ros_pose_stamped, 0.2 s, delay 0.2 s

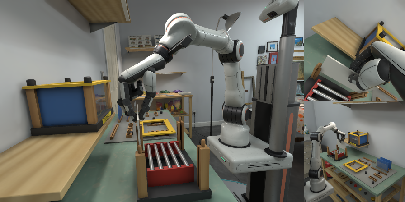R 614 352 218, 6 1 -100, 100 3 6, 0, tips 20 56 176, 33 76 177, 9 76 177, -14 61 80, -31 59 72. Base. Camera 599 813 342, -7 -98 -18, -100 8 -5
pose: {position: {x: 0.6145, y: 0.3522, z: 0.2180}, orientation: {x: 0.698, y: 0.716, z: 0.024, w: 0.016}}
gripper: {position: 0.0000}
thumb: {thumb_x: 0.0205, thumb_y: 0.0559, thumb_z: 0.1758}
index: {index_x: 0.0329, index_y: 0.0756, index_z: 0.1775}
middle: {middle_x: 0.0087, middle_y: 0.0758, middle_z: 0.1773}
ring: {ring_x: -0.0141, ring_y: 0.0608, ring_z: 0.0796}
little: {little_x: -0.0309, little_y: 0.0594, little_z: 0.0718}
base: {forward: 0.0000, left: 0.0000, turn_left: 0.000}

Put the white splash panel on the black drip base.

pose: {position: {x: 0.6142, y: 0.3525, z: 0.2079}, orientation: {x: 0.698, y: 0.716, z: 0.024, w: 0.016}}
thumb: {thumb_x: 0.0205, thumb_y: 0.0721, thumb_z: 0.1698}
index: {index_x: 0.0313, index_y: 0.0673, index_z: 0.1748}
middle: {middle_x: 0.0080, middle_y: 0.0671, middle_z: 0.1727}
ring: {ring_x: -0.0146, ring_y: 0.0605, ring_z: 0.0793}
little: {little_x: -0.0303, little_y: 0.0594, little_z: 0.0717}
base: {forward: -0.0001, left: 0.0000, turn_left: 0.000}
